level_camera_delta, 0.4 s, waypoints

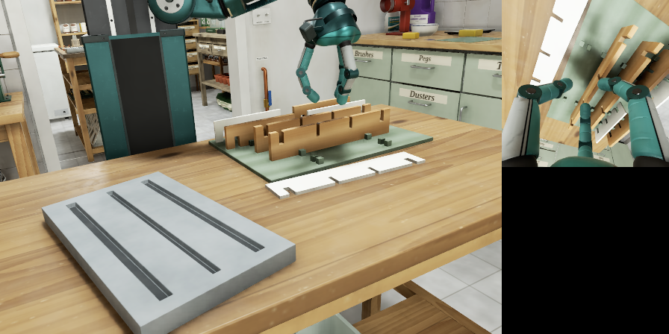R 144 161 785, 0 100 0, -40 0 92, 45, tips 0 -31 153, 27 15 153, -27 15 153. Base. Camera 289, -2 36 93, 100 6 0

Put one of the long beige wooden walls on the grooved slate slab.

R510514539500493500501t500501500i500500500m500500500 B500500500
